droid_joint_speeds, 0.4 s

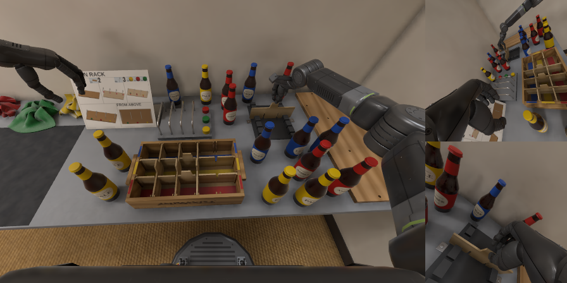R joints 79 34 -84 53 68 -46 22, 696 -290 928, 4 0 -100, 100 5 4, 13, tips 15 33 125, 21 61 126, 4 61 126, -12 62 122, -28 64 109. L joints 94 77 -72 91 118 -78 -39, 443 380 1144, 5 -7 -100, -57 82 -9, 40, tips 15 -19 125, 21 -74 125, 4 -74 126, -13 -75 122, -28 -76 110. Torso joints 331. Base. Head 0 52. Camera 76 1 1415, 61 0 -79, 0 -100 0

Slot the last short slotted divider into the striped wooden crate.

[-0.08, -0.03, 0.01, -0.07, -0.01, 0.08, -0.03, 0.86, 0.000, 0.000, 0.000, 0.000, 0.000, 0.000, 0.000, 0.000, 0.000, 0.000, 0.000, 0.000, 0.000, 0.000, 0.000, 0.00, 0.00, 0.00, 0.00, 0.00, 0.00, 0.00, 0.58, 0.000, 0.000, 0.000, 0.000, 0.000, 0.000, 0.000, 0.000, 0.000, 0.000, 0.000, 0.000, 0.000, 0.000, 0.000, 0.000, 0.000, 0.000, 0.000, 0.00, 0.00]
